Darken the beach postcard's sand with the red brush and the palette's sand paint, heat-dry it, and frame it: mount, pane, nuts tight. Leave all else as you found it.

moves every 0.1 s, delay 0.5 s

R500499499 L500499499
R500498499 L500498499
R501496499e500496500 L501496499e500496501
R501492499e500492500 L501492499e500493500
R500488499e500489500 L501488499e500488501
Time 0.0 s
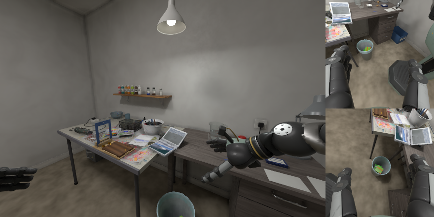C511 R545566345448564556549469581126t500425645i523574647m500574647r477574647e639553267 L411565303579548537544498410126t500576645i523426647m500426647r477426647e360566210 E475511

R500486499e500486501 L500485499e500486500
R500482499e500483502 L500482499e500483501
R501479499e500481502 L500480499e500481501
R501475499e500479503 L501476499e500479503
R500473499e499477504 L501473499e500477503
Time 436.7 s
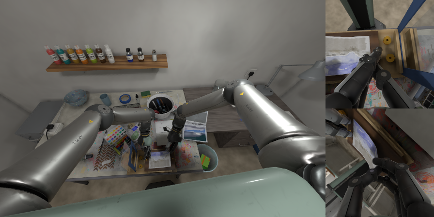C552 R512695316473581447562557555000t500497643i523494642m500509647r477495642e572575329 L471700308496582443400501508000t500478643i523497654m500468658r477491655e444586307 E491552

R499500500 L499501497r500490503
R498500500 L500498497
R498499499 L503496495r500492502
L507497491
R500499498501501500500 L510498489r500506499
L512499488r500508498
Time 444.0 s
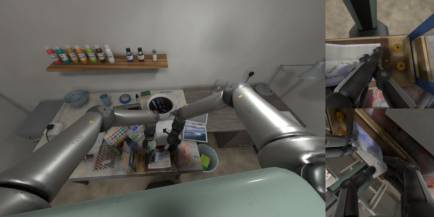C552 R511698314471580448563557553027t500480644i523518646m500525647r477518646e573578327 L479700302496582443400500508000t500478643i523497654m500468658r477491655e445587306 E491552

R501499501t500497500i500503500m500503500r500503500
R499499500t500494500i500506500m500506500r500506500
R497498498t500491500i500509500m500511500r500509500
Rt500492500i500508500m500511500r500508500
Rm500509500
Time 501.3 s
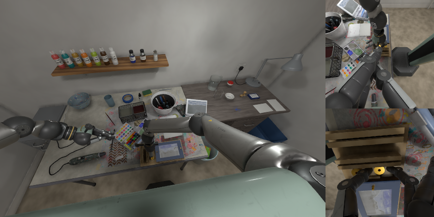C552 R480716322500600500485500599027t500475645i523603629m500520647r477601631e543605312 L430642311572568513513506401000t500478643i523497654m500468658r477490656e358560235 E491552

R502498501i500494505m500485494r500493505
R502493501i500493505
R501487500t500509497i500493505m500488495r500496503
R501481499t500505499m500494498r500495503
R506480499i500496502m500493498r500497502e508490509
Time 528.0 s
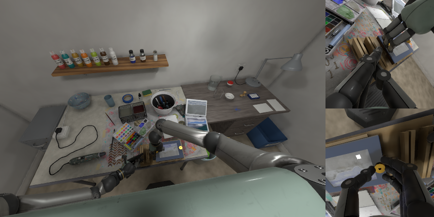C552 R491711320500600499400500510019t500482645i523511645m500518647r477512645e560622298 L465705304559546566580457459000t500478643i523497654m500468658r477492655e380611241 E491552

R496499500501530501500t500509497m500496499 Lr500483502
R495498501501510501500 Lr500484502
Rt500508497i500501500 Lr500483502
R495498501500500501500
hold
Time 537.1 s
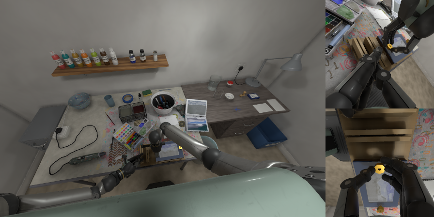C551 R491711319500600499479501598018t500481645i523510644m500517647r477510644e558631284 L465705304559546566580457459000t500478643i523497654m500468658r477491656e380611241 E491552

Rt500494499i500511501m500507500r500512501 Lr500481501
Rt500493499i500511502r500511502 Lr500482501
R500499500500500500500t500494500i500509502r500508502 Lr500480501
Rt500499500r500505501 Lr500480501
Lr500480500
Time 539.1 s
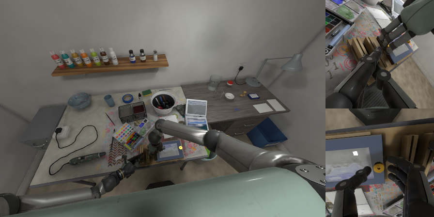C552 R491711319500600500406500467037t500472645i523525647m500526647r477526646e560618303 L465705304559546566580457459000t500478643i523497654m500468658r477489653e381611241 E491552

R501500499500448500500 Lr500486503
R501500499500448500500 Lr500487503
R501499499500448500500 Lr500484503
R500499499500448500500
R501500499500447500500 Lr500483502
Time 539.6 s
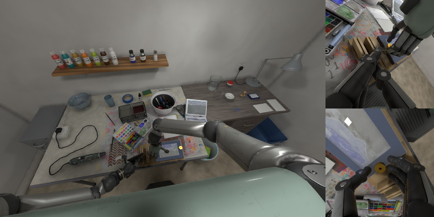C552 R491711320500600500475500403037t500472645i523525647m500526647r477526646e559610311 L465705304559546566580457459000t500478643i523497654m500468658r477491655e381611241 E491552

R501500499500447501500 Lr500482502
R501499499500449501500
R501499500500448500500
R501499500500449500500e486480510
R501499500500449500500
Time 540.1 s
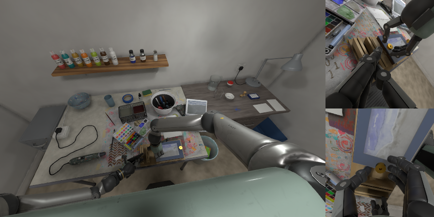C552 R490711319500600500558500419037t500472645i523525647m500526647r477526646e556604316 L465705304559546566580457459000t500478643i523497654m500468658r477492656e381611241 E491552

R502499499500447500500 Lr500481502
R501500499500448501500
R501500499500447501500 Lr500480502
R501499499500460500500
R501499500500481500500
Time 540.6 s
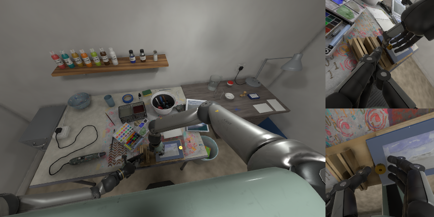C552 R490711320500600500599500514037t500472645i523525647m500526647r477526646e548592322 L465705304559546566580457459000t500478643i523497654m500468658r477492656e381611241 E491552

Lr500479502
hold
Rt500503500i500497500m500497500r500497500
Rt500506500i500493500m500493500r500494500
Rt500509500i500490500m500490500r500490500 Lr500478501
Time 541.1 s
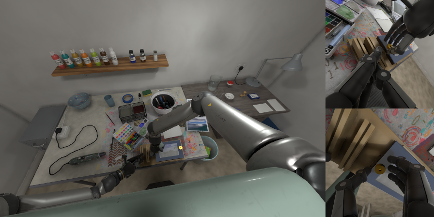C552 R491711319500600500555500583037t500472645i523525647m500526647r477526646e542585324 L465705304559546566580457459000t500478643i523497654m500468658r477492656e381611241 E491552

Rt500510500i500495500m500495500r500496500 Lr500478501
Rt500504500i500495500m500495500r500495500 Lr500478501
Rm500499500r500497500 Lr500478501
Rt500503499m500497499r500498500 Lr500478500
Rt500507497i500497499m500495498r500497499 Lr500479500
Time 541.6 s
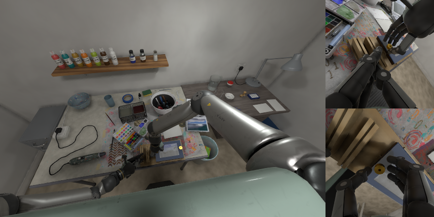C552 R491711320500600500554500584029t500475645i523521647m500522647r477522646e542585324 L465705304559546566580457459000t500478643i523497654m500468658r477492656e381611241 E491552

Rt500511496i500496498m500493497r500496498 Lr500477500
Lr500475501
Rt500510497i500496499m500492498r500497499 Lr500483502
Rm500491498 Lr500484503
R501499500500511500500 Lr500486504
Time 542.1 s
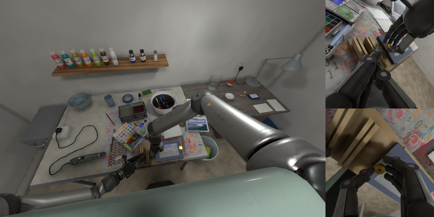C552 R491711320500600500554500584020t500480645i523515647m500518647r477516646e542585324 L465705304559546566580457459000t500478643i523497654m500468658r477491655e381611241 E491552

R501499500500532500500m500490497r500499500
R501499500500548500500t500510497r500499500
R501499500500551500500m500489497 Lr500485504
R501500500500552500500i500499500r500499500 Lr500485504
R501500499500552500500 Lr500486504
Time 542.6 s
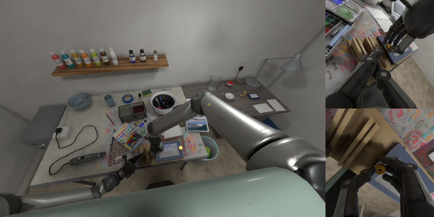C552 R490711319500600500556500583018t500482644i523510645m500519647r477512645e543586324 L465705304559546566580457459000t500478643i523497654m500468658r477488652e381611241 E491552

R501499499500552500500
R501499499500552500500t500507497m500490497
R500500499500552500500t500506498i500501501r500501501 Lr500483503
R500499499500552500500t500505498i500502501m500491498 Lr500484503
R500499499500553500500t500504499r500502501 Lr500485503
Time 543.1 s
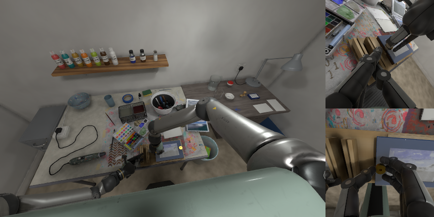C552 R491711319500600500600500509018t500483644i523509645m500519647r477511645e551595321 L465705304559546566580457459000t500478643i523497654m500468658r477490654e381611241 E491552

R500499499500552501500t500504499m500492498
R499499499500551501500t500503499i500502500
R499499499500551500500t500502499m500493498r500502500 Lr500483502
R499499499500552500500
R499499499500552500500
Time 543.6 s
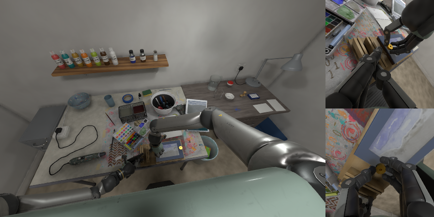C552 R491711319500600500563500422019t500483645i523510645m500519648r477511645e556604316 L465705304559546566580457459000t500478643i523497654m500468658r477491655e380611240 E491552

R499499500500552500500t500506498m500492497r500499500 Lr500484502
R499499500500552500500t500509497i500498500m500491497r500498500 Lr500482502
R499499500500552500500t500510496i500497499r500497499
R499499500501552501500m500491497
R499499499501551501500t500509497i500499500
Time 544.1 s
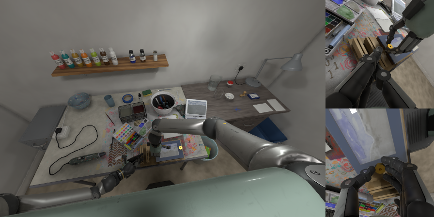C552 R491711319500600500470500405020t500481645i523512646m500519648r477513646e559613309 L465705304559546566580457459000t500478643i523497654m500468658r477492656e380611241 E491552

R499499499500552500500 Lr500481502
R498499500500552500500t500508497
R498499500500552501500e498511485 Lr500482502
R498499500500552501500r500501501 Lr500481501
R498498500500552500500 Lr500480501
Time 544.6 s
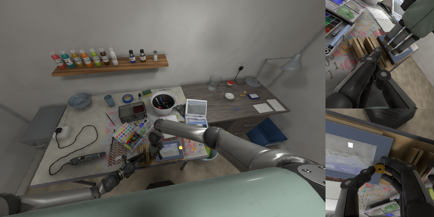C552 R491711319500600500404500472019t500482645i523509645m500518647r477511645e561620300 L465705304559546566580457459000t500478643i523497654m500468658r477492656e380611241 E491552

R499498500500552500500m500492498 Lr500481501
R499499500501551500500 Lr500481501
R499499500501540500500 Lr500480501
R499498500501521501500t500507498i500501500 Lr500479500
Rm500492497
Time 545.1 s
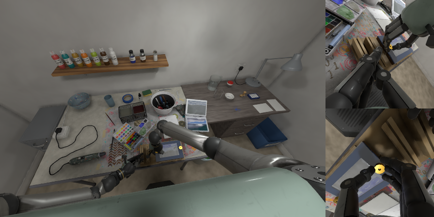C552 R491711319500600500417500556019t500481645i523510645m500517647r477511645e560626293 L465704304559546566580457459000t500478643i523497654m500468658r477492656e380611241 E491552

R499499500500500500500 Lr500477500
Lr500482500
Rm500493498
Rt500503499m500496499 Lr500484503
Rt500501500m500500501
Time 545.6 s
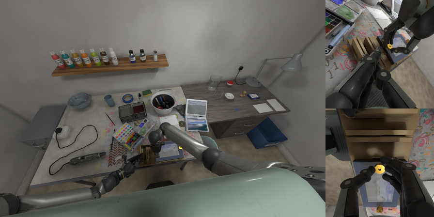C551 R491711319500600500480500598019t500481645i523510645m500518648r477512646e558631283 L465705304559546566580457459000t500478643i523497654m500468658r477491655e381611241 E491552

Rt500499500m500501500r500501500 Lr500486504
Ri500501500 Lr500486504
Rt500499499i500502500m500501499r500502500
Rt500499499i500503500r500502500 Lr500486504
Rt500495499i500506500m500505499r500506500 Lr501486504
Rt500491500i500512501m500507500r500511501 Lr501486504
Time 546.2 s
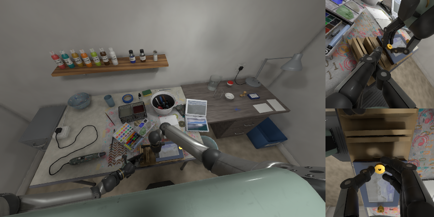C552 R491711319500600500479500598021t500480646i523510645m500519648r477512646e558631283 L465705304559546566580457459000t500478643i523497654m500468658r477488653e380611241 E491552

Ri500512501m500506500r500511501 Lr501486504
Rt500497500 Lr501486503
Lr501487503
Rt500501500 Lr501485503
R501500500500488500500i500501500
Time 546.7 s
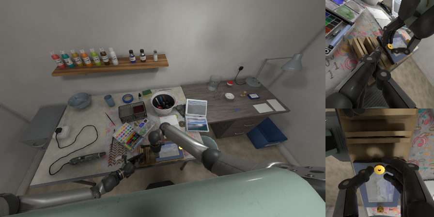C552 R491711319500600500479500598030t500475645i523517646m500523647r477518646e558631283 L465705304559546566580457459000t500478643i523497654m500468658r477490654e381611241 E491552

R501500500500467500500 Lr501483502
R501499500500453500500 Lr501484502
R500499500500448500500 Lr501489502
R500499499500448500500 Lr501491501
R501500499500448500500 Lr501482502
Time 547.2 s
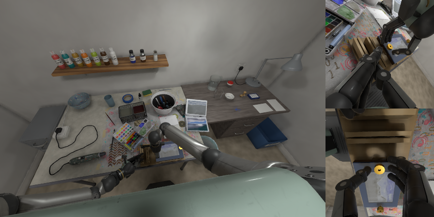C551 R491711319500600500472500596037t500472645i523525646m500526647r477525647e558631284 L465704304559546566580457459000t500478643i523497654m500468658r477492656e381611241 E491552

R501499499500448500500 Lr501484502
R501499499500448500500 Lr501481503
R501500499500447500500
R501500500500448500500
R501499500500448500500
